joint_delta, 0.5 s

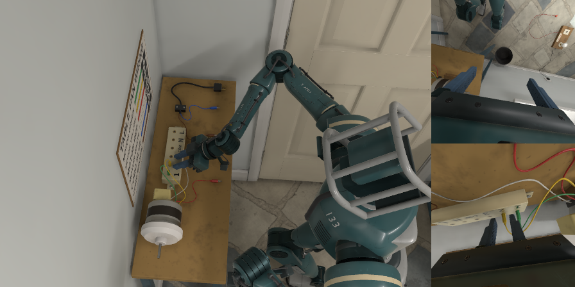R joints 97 54 -111 117 34 -59 84, 555 -222 59, 76 0 -65, 0 100 0, 28. L joints -18 128 46 117 132 -91 49, 336 247 261, 0 0 -100, 0 100 0, 110. Torso joints 325. Base. Camera 406 554 1405, 2 -54 -84, -100 -6 2

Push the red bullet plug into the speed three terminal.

R581466511452837436339500 L499499499502498502501500 T501 B500500500
